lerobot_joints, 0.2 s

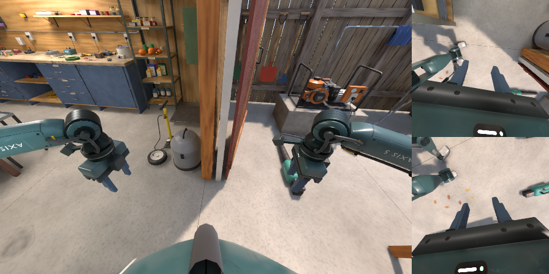R joints 71 67 -73 122 -97 94 -21, 377 -275 192, 1 0 -100, 97 -26 1, 52. L joints 94 67 -100 122 -92 84 -50, 378 271 190, 0 0 -100, 96 -27 0, 52. Torso joints 469. Base. Head 0 40. Camera 114 0 587, 77 0 -64, 0 -100 0
{"right_j1.pos": 70.7, "right_j2.pos": 66.6, "right_j3.pos": -72.7, "right_j4.pos": 122.2, "right_j5.pos": -97.1, "right_j6.pos": 93.5, "right_j7.pos": -20.8, "right_grip.pos": 48, "left_j1.pos": 94.2, "left_j2.pos": 66.7, "left_j3.pos": -100.0, "left_j4.pos": 122.0, "left_j5.pos": -91.8, "left_j6.pos": 83.6, "left_j7.pos": -50.4, "left_grip.pos": 47, "t1.pos": 469.2, "forward.pos": 0.0, "left.pos": 0.0, "turn_left.pos": 0.0, "pan.pos": 0.1, "tilt.pos": 39.9}

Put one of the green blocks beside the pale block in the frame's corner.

{"right_j1.pos": 70.7, "right_j2.pos": 66.3, "right_j3.pos": -72.7, "right_j4.pos": 122.0, "right_j5.pos": -97.1, "right_j6.pos": 93.6, "right_j7.pos": -20.7, "right_grip.pos": 48, "left_j1.pos": 94.1, "left_j2.pos": 66.6, "left_j3.pos": -100.1, "left_j4.pos": 121.7, "left_j5.pos": -91.8, "left_j6.pos": 83.6, "left_j7.pos": -50.6, "left_grip.pos": 47, "t1.pos": 469.2, "forward.pos": 35.2, "left.pos": -1.3, "turn_left.pos": 4.0, "pan.pos": 0.0, "tilt.pos": 39.9}
